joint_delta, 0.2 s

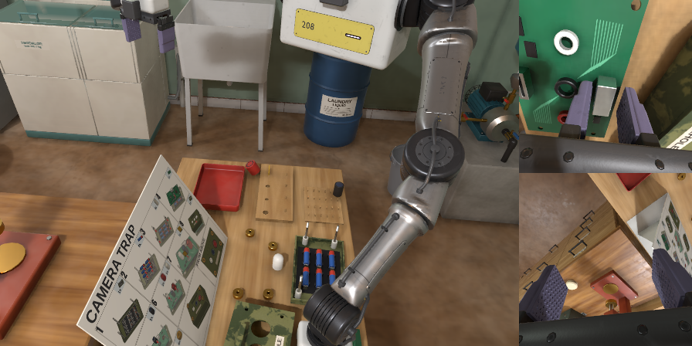R joints 69 59 -48 124 94 -115 62, 410 -300 472, 0 0 -100, 0 100 0, 94. L joints 59 21 -89 34 82 -60 -136, 627 296 37, 0 0 -100, 48 -87 0, 30. Torso joints 505. Base. Camera 1013 372 803, -67 -40 -63, -55 84 4

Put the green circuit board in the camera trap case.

L494486505470502507483500 B500500500
